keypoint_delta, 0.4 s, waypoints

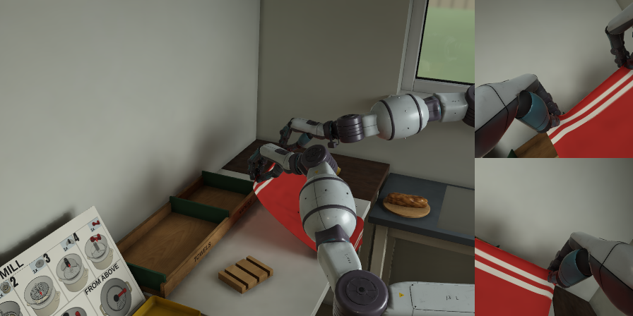R 178 732 1743, -51 81 29, -70 -59 40, 0, tips 21 47 154, 30 63 155, 5 64 155. L 75 732 1519, -47 81 35, 65 59 -49, 0, tips 20 -45 154, 30 -61 154, 6 -61 155. Base. Camera 1803, 1 41 91, 100 -1 0

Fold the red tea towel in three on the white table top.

R483507508501500500501500500t501520493i499488495m501494497 L483508507499499501499499501t503483495i499510496m500505497 B500500500
